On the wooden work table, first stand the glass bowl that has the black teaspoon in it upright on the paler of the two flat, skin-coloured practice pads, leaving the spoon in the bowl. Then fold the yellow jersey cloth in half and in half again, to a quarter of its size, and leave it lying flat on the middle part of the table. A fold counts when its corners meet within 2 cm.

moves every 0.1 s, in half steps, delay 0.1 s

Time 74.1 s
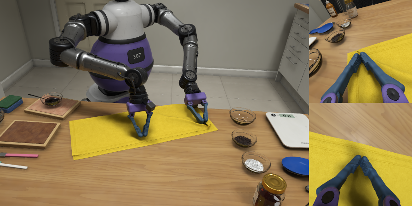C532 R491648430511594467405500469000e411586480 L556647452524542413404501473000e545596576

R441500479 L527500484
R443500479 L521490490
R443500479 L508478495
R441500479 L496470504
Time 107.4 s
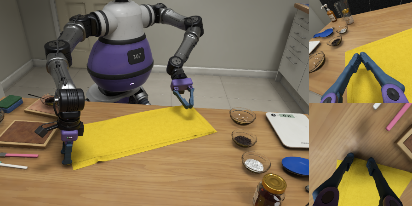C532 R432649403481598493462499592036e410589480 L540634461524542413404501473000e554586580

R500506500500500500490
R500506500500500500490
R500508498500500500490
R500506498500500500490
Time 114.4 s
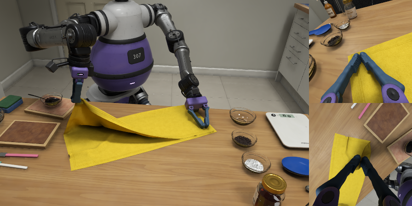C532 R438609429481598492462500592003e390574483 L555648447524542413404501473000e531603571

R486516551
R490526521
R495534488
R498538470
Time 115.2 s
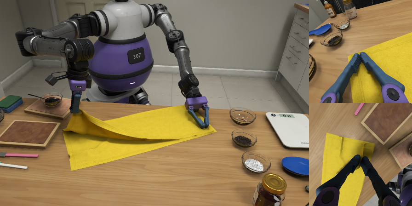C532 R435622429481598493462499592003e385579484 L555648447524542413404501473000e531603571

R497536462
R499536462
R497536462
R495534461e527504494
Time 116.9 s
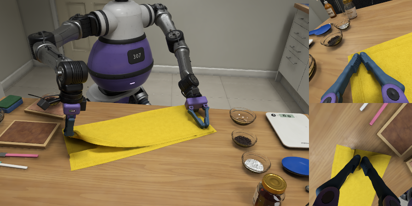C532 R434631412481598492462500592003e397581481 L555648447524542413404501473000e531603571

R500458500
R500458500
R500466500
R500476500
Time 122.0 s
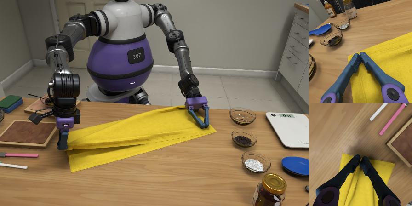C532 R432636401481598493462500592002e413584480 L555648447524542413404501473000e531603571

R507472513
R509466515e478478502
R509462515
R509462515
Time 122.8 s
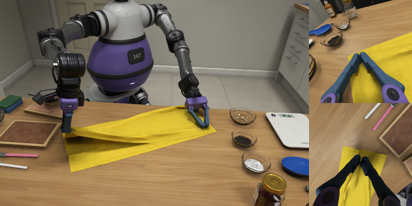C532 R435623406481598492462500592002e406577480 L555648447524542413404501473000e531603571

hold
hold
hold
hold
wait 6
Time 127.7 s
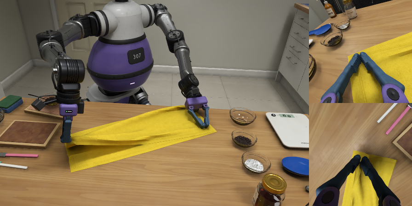C532 R437628398486596477462516591002e405580480 L555648447524542413404501473000e531603571

R496538500
R494536502
R494536502
R494536502
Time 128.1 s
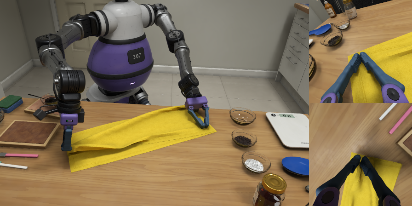C532 R436636398486596477462517591002e404583480 L555648447524542413404501473000e531603571

R492534503
R492532503
R494526502
R496518502
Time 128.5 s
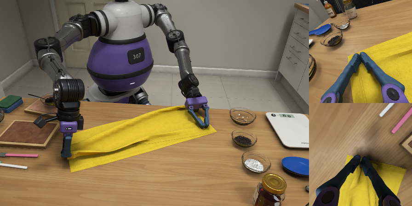C532 R434644398486596477462517591002e401587480 L555648447524542413404501473000e531603571

R496510502
hold
hold
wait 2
R504492496496500498500
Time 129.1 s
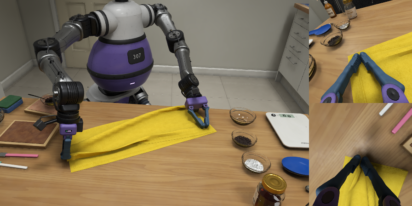C532 R434645398486596477462517591002e400588480 L555648447524542413404501473000e531603571

R506484494490500495500e478488504
R509478489482500495500e472488504
R511478483479500492500e472494504
R514484473479500492500e484496503
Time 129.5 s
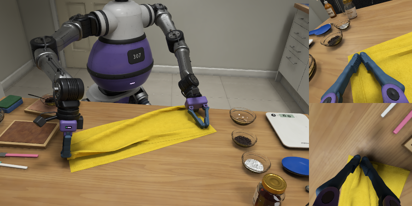C532 R435642397489595469463525590002e397586481 L555648447524542413404501473000e531603571

R513494467479500492500
R515504467481500492500
R512508469482500495500
R510514479488500497500
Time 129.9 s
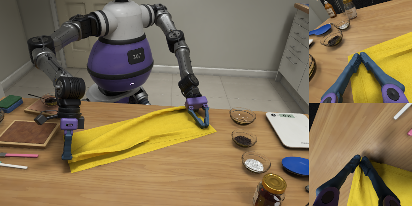C532 R438640391494589455465541584002e395586481 L555648447524542413404501473000e532603571

R505520490494500498500
R500522498
R498520504498500500500
R497516508
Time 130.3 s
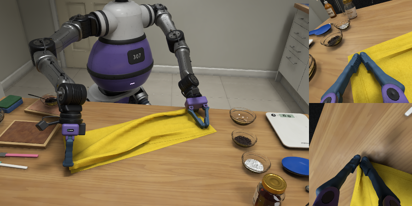C532 R439644388496586450466546582002e395588481 L555648447524542413404501473000e532603571

R495514512
R497510510
R497506508
R500504504
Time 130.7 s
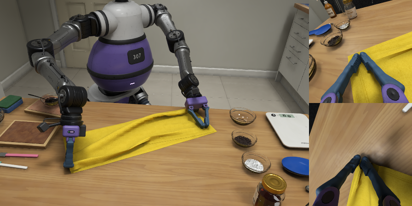C532 R438647390496586449466547582002e393589482 L555648447524542413404501473000e532603571

hold
hold
hold
R502492502
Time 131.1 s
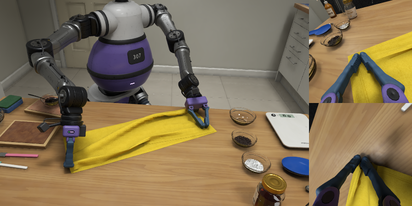C532 R438647390496586449466547582002e392589482 L555648447524542413404501473000e532603571

R504482506
R511472511
R521470514
R539480517
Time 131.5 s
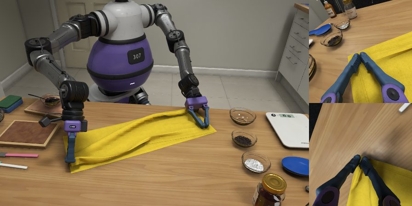C532 R441642393496586449466547582002e391588482 L555648447524542413404501473000e532603571

R555492518
R561498519
R557500517e535494493
R547510510
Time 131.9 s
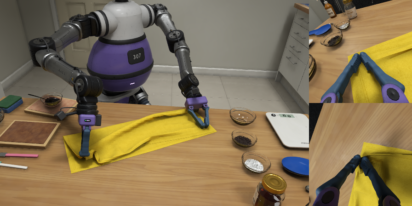C532 R452641397496586449466547582002e396587481 L555648447525542413404501473000e532603571

R534522503
R520528496
R511528493
R506522494
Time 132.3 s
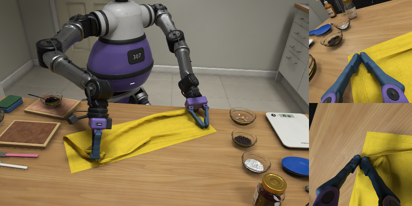C532 R458645397496586449466547582002e402588480 L555648447524542413404501473000e532603571

R504516496
hold
R500504498
hold
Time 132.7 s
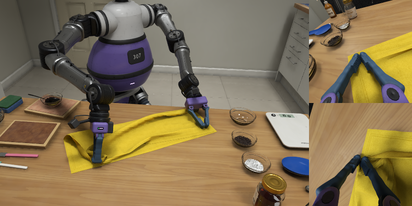C532 R459648396496586449466547582002e404590480 L555648447524542413404501473000e532603571

hold
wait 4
R498494498
R496486494
R491478489
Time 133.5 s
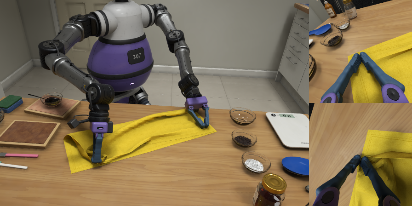C532 R459647396496586449466547582002e404590480 L555648447524542413404501473000e532603571

R485476487
R477486486
R473500486
R475510490
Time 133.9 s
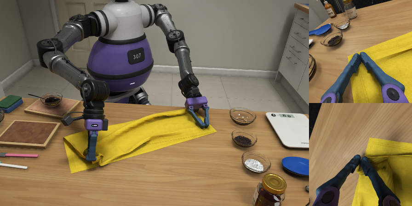C532 R455643393496586449466547582002e403588480 L555648447524542413404501473000e532603571

R480516494
R484518497
R486518497
R490514497
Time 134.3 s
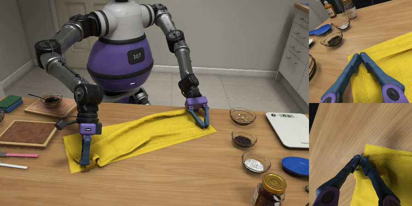C532 R450646392496586449466547582002e401590480 L555648447524542413404501473000e532603571

R492510497
R496506498
hold
R502502500
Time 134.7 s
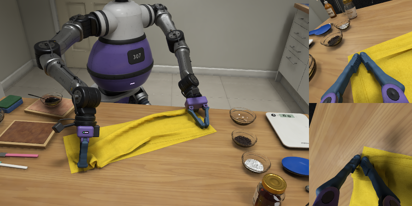C532 R449648391496586449466547582002e400590480 L555648447524542413404501473000e532603571

hold
hold
R500502500
R500504500
R500506500
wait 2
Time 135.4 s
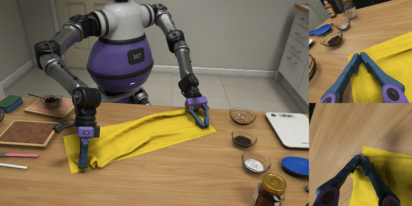C532 R449649391496586449466547582002e400591480 L555648447524542413404501473000e532603571

R500504500
hold
hold
hold
R500504498 L504504502
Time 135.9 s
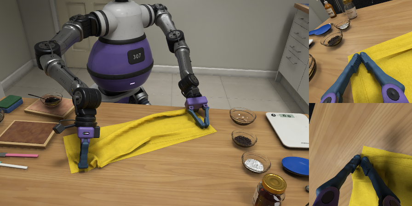C532 R449649391496586449466547582002e400591480 L555648447524542413404501473000e532603571

L508504505
R500506500 L514504505
L517504507
L519504508
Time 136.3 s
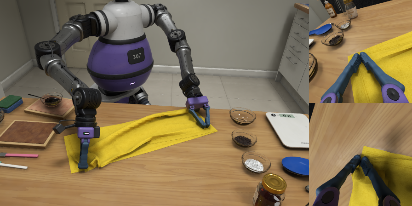C532 R449649391496586449466547582002e400591480 L557648447524542413404501473000e534602572

L521504508
L518504505
L516504505
hold
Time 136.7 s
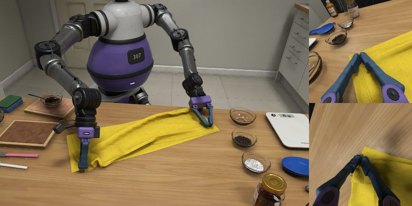C532 R449649391496586449466547581002e400591480 L560648449524542412404500474000e538601573

hold
hold
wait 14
L508504503
L512504505
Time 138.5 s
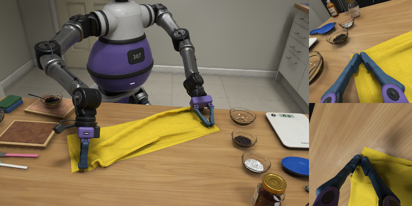C532 R449649391496586449466547582002e400591480 L561648449524542412404500474000e538601573

L517506507
L521506510
L523506512
L523506512
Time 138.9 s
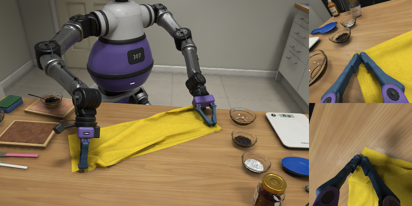C532 R449649391496586449466547581002e400591480 L564648451524542412404500474000e541601574

L521508516
L517506517e533490517
L515506517e529490512
L511506513
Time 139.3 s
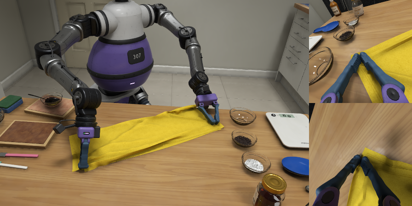C532 R449649391496586449466547581002e400591480 L567648454524542412404501474000e548599578

hold
hold
hold
hold
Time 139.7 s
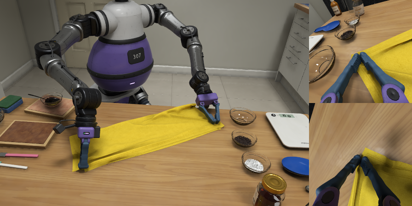C532 R449649392496586449466547581002e400591480 L568648455524542412404500474000e549599578

hold
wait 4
R500506500 L506506502500500504500
R504506500 L506506502500500506500
R506506500 L506506502500498506500
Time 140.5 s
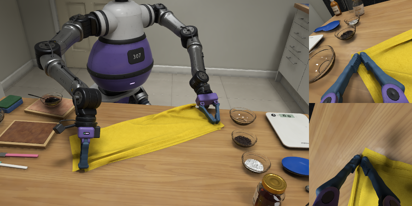C532 R449649392496586449466547581002e400591480 L568648455523542412403499474000e550599579

R504506500 L506506502500498506500
R504506500 L508506503500500506500
R504506500 L508506503500500506500
R502506500 L508506503500498506500
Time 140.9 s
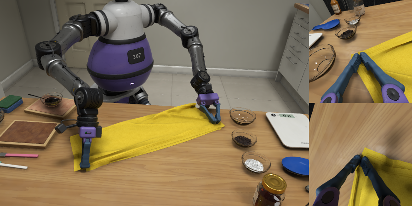C532 R451649392496586449466547582002e401591480 L568648455521542412404494474000e551599579

L506506502498498506500
L506506502498500506500
L506506502500500506500
L506506502500500506500
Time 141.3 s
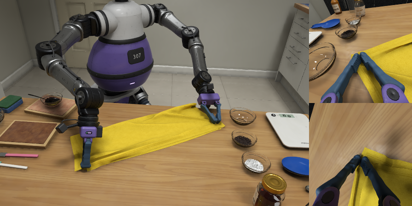C532 R451649392496586449466547582002e401591480 L569648455520541411404489474000e551599580

L504506502500498506500
L504506502500498506500
L504506502500500506500
L504506502500500506500
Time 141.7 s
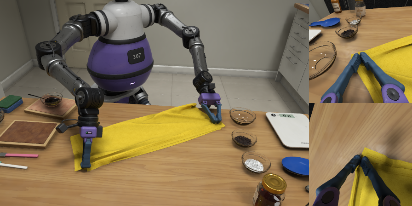C532 R451649392496586449466547582002e401591480 L569648455518541410405485474000e552600580

L504506500500500506500
hold
L502506502
L502506502500498500500
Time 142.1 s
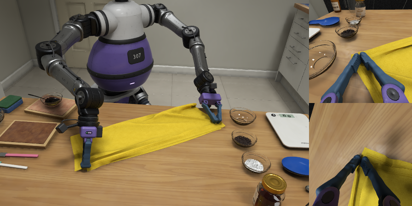C532 R451649392496586449466547582002e401591480 L569648455516540410405481474000e552599580

hold
hold
R502506500
R506506500
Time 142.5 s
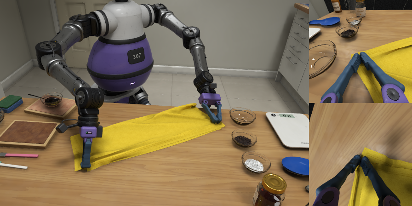C532 R451649392496586449466547582002e401591480 L569648455517540410405481474000e552600581

R508506503
R508506503
hold
L502504500
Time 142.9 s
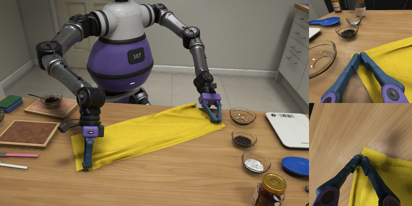C532 R452649393496586449466547582002e402591480 L569648455517540410405481474000e552600581

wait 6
L502502500
hold
hold
hold
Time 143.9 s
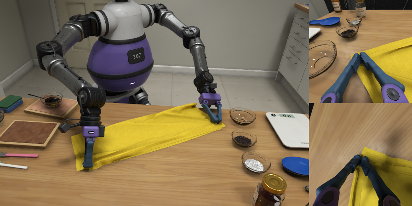C532 R452649393496586449466547582002e402591480 L569648455517540410405481474000e552600580

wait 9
L500500500
hold
hold
hold
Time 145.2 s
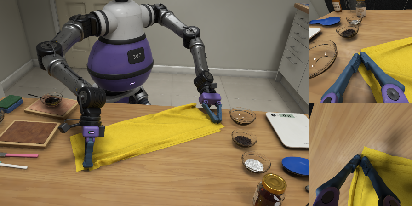C532 R452649393496586449466547582002e402591480 L569648455517540410405481473000e553600581

hold
L500500498
L500498498
L500494500502498498500
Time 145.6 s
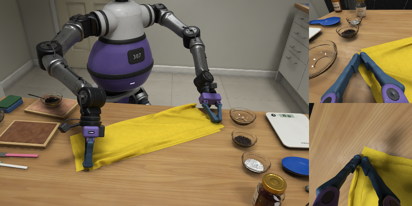C532 R452649393496586449466547582002e402591480 L569647455517540410405481474000e553600581

L500490500504494496500
L500486500507486492500
L498484500511480489500
L498486500513478485500
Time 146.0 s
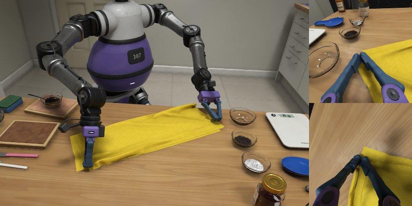C532 R452649393496586449466547582002e402591480 L569645456526543413407486466000e553598580

L496488500513476485500
L498492500509480489500
L498494502507486492500
L500498502504492496500
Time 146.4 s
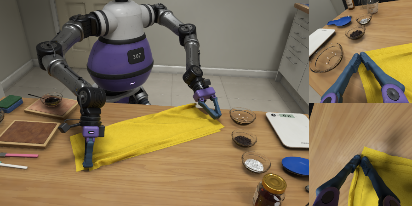C532 R452649393496586449466547582002e402591480 L569642456543546422413498451000e547595576

hold
hold
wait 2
L500504498
hold
